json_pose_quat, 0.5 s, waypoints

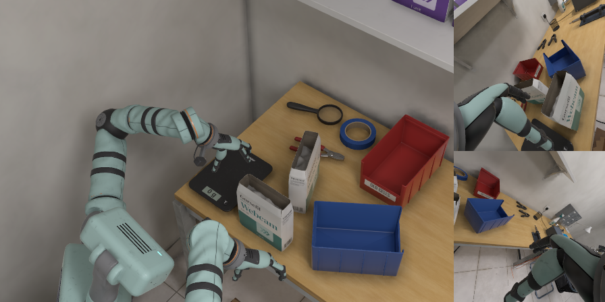R 465 41 331, 0 0 -100, 100 0 0, 81, tips 13 -10 103, 18 89 104, 3 89 105. L 426 405 282, -1 0 -100, -96 -29 1, 80, tips 13 7 104, 18 -85 105, 3 -86 105. Camera 445 -734 1674, -2 65 -76, 100 -6 -7
{"right": {"position": [0.465, 0.041, 0.331], "rotation": [0.000, -0.707, -0.708, 0.002], "gripper": 0.081, "thumb": [0.013, -0.010, 0.103], "index": [0.018, 0.089, 0.104], "middle": [0.003, 0.089, 0.105]}, "left": {"position": [0.426, 0.405, 0.282], "rotation": [0.003, 0.804, -0.595, -0.004], "gripper": 0.080, "thumb": [0.013, 0.007, 0.104], "index": [0.018, -0.085, 0.105], "middle": [0.003, -0.086, 0.105]}}

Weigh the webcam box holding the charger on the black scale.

{"right": {"rotation": [0.000, -0.707, -0.708, 0.001]}, "left": {"position": [0.502, 0.378, 0.238], "rotation": [0.002, 0.918, -0.396, -0.003], "gripper": 0.079, "thumb": [0.013, 0.006, 0.105], "index": [0.018, -0.085, 0.106], "middle": [0.003, -0.085, 0.105]}}
